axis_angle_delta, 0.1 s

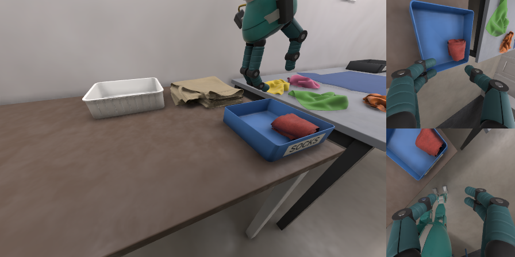R 415 -316 281, 0 1 -100, -20 -98 -1, 55, tips 0 -37 145, 12 35 147, -12 35 147. L 521 -126 192, 22 -47 -85, 35 -77 53, 55, tips 0 36 146, 12 -35 146, -12 -35 146. Base. Head 8 35. Camera 196 12 257, 81 11 -57, 14 -99 0

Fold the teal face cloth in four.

right position: 0.0 0.0 0.0; gripper: 5.5; thumb: 0.0 0.0 0.0; index: 0.0 0.0 0.0; middle: 0.0 0.0 0.0
left position: -1.0 3.6 1.4; rotation: 0.76 0.28 -0.59 4.2; gripper: 5.5; thumb: 0.0 0.0 0.0; index: 0.0 0.1 0.0; middle: 0.0 0.0 0.0
